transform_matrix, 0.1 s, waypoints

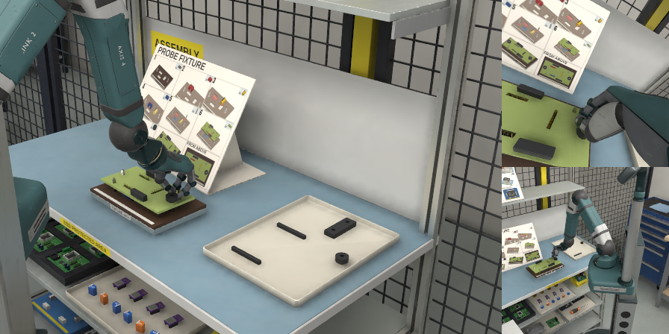R 432 -283 915, 24 12 -96, 50 -87 1, 0, tips 25 48 118, 24 52 124, 5 59 124. Base. Camera -905 -449 1608, 91 -1 -42, 0 -100 1
matrix: 0.834 0.495 0.244 0.432 0.480 -0.868 0.123 -0.283 0.273 0.015 -0.962 0.915; gripper: 0.000; thumb: 0.025 0.048 0.118; index: 0.024 0.052 0.124; middle: 0.005 0.059 0.124
base: 0.000 0.000 0.000

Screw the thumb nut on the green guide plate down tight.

matrix: 0.839 0.491 0.234 0.428 0.473 -0.871 0.131 -0.283 0.268 0.001 -0.963 0.915; thumb: 0.021 0.070 0.106; index: 0.020 0.036 0.116; middle: 0.004 0.037 0.114
